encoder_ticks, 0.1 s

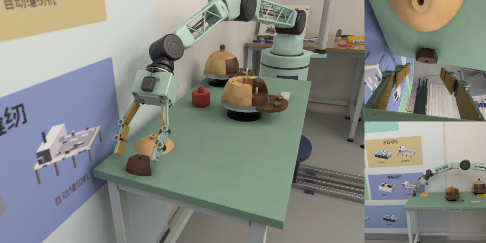R joints 31 74 34 26 31 145, 1206 -624 71, 70 -16 -70, 23 97 0, 102. Torso joints 41. Base. Camera 1923 -397 512, -90 -12 -43, -12 99 -2
2403,2889,2431,2343,2398,3695,102,41,0,0,2048

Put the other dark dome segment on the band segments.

2403,2904,2439,2362,2376,3672,102,41,0,0,2048
